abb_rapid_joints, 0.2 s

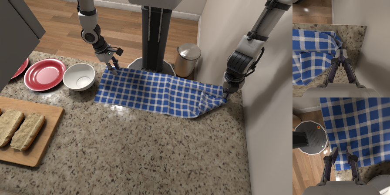R joints 126 -13 115 86 -26 24, 492 -111 19, 6 34 -94, 99 -12 2, 29. L joints 127 25 102 -64 -33 37, 528 449 41, 0 27 -96, 0 96 27, 2. Torso joints 741. Camera 925 139 632, -45 -8 -89, -21 98 1
T_ROB_R: MoveAbsJ [125.5,-13.4,114.9,85.8,-26.4,24.5], vmax, fine, tool0;
T_ROB_R: g_MoveTo 28.7;
T_ROB_L: MoveAbsJ [127.4,24.6,102.3,-63.5,-32.8,37.0], vmax, fine, tool0;
T_ROB_L: g_MoveTo 2.1;
Set_torso [740.6];

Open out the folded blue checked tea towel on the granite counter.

T_ROB_R: MoveAbsJ [125.2,-13.3,114.8,85.8,-26.4,24.6], vmax, fine, tool0;
T_ROB_R: g_MoveTo 27.9;
T_ROB_L: MoveAbsJ [127.3,24.3,102.2,-63.8,-33.0,37.5], vmax, fine, tool0;
T_ROB_L: g_MoveTo 34.3;
